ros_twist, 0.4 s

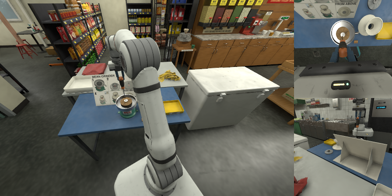R 621 -23 1173, -1 -2 -100, -31 -95 2, 24. Camera -3 110 1558, 64 -35 -68, -48 -88 0

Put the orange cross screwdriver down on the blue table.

twist: {linear: {x: -0.042, y: 0.084, z: 0.010}, angular: {x: 0.20, y: -0.25, z: -1.04}}
gripper: {position: 0.014}
